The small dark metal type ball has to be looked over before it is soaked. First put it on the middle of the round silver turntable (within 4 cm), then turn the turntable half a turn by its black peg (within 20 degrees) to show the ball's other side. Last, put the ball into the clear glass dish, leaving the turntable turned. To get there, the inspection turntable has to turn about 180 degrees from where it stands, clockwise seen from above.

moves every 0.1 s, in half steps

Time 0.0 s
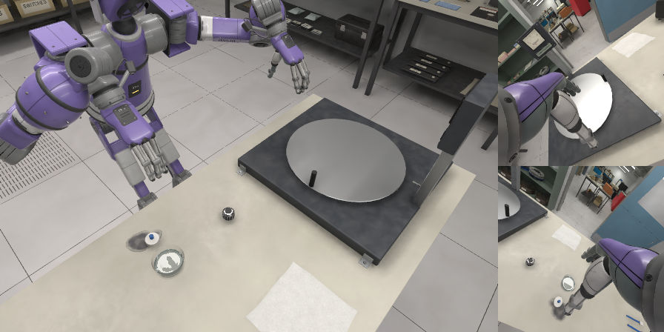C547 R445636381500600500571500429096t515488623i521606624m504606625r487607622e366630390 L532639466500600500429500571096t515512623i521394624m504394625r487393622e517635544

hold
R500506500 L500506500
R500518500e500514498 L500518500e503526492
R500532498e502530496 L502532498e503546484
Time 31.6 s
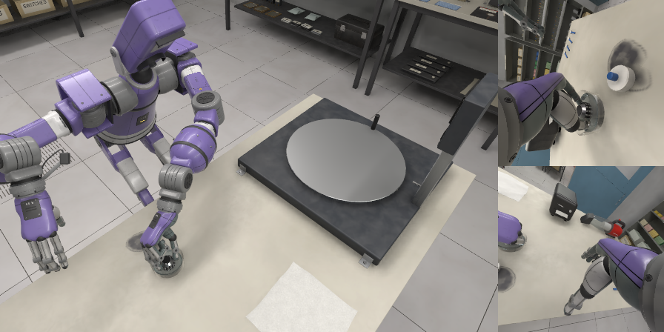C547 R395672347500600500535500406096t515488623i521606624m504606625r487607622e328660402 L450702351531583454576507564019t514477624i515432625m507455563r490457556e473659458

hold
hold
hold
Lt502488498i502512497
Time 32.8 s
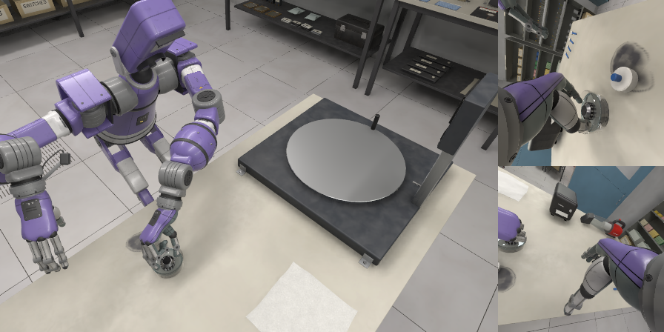C547 R395672347500600500535500406096t515488623i521606624m504606625r487607622e328660402 L450699352531584454576507564026t515482624i515424625m506456574r490460566e473658459

L499428506t500499500i500501500
L505412514t500499500
L509410537
L511422561i500501500
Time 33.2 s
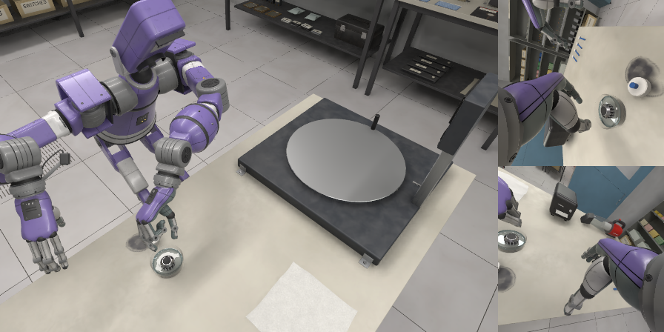C547 R395672347500600500535500406096t515488623i521606624m504606625r487607622e328660402 L451681357531583454576507564025t515481624i515425625m506456574r490460566e477649462

L516438578e573440558
L521450586e573444564
L518464576
L513472561
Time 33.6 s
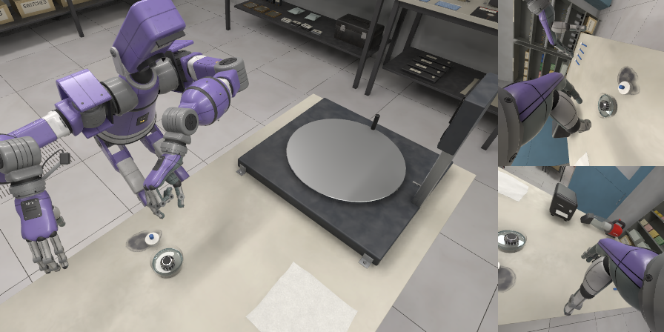C547 R395672348500600500535500406096t515488623i521606624m504606625r487607622e328660402 L454671373531583454576507564025t515481624i515426625m506456574r490460566e491638474

L505486533
L503496512
hold
hold
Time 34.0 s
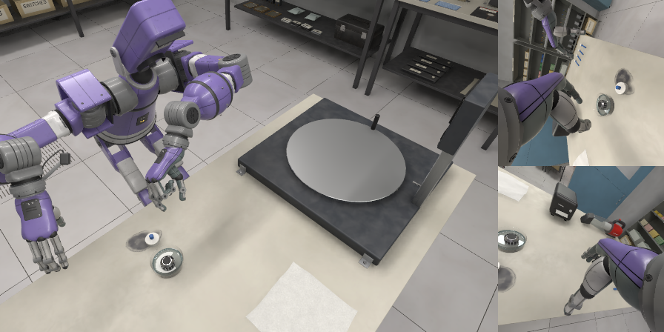C547 R395672348500600500535500406096t515488623i521606624m504606625r487607622e328660402 L455670376531584454576507564025t515481624i515426625m506456574r490460566e494636477

hold
hold
hold
hold
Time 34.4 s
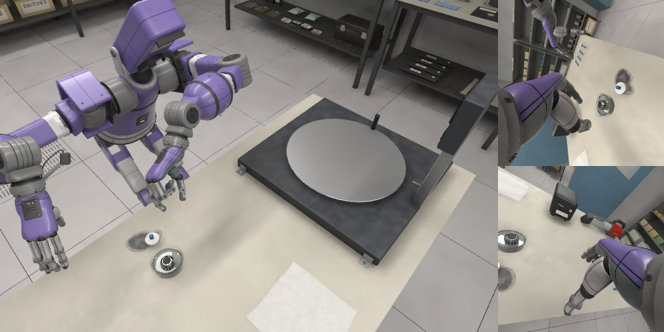C547 R395672348500600500535500406096t515488623i521606624m504606625r487607622e328661402 L455670376531584454576507564025t515481624i515426625m506456574r490460566e494637477

hold
hold
hold
hold
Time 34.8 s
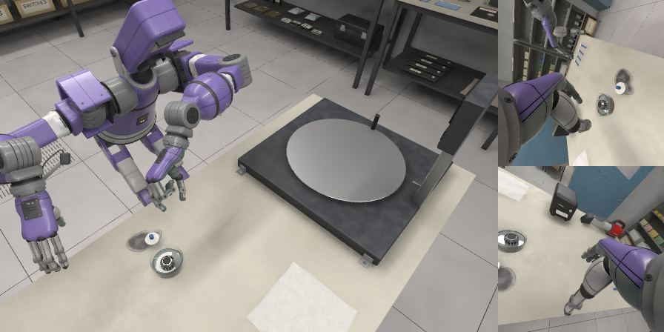C547 R395672348500600500535500406096t515488623i521606624m504606625r487607622e328661402 L455670376531584454576507564025t515481624i515426625m506456574r490460566e494637477

hold
hold
hold
hold
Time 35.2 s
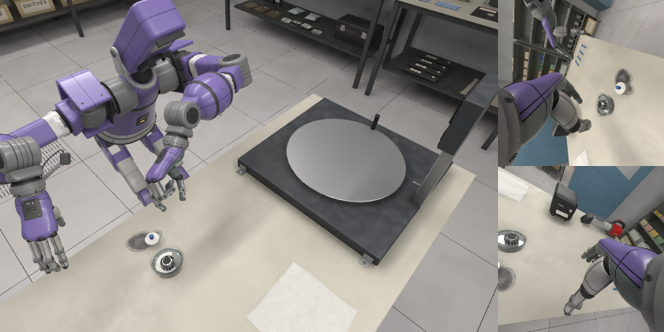C547 R395672348500600500535500406096t515488623i521606624m504606625r487607622e328661402 L455670376531584454576507564025t515481624i515426625m506456574r490460566e494637477

done
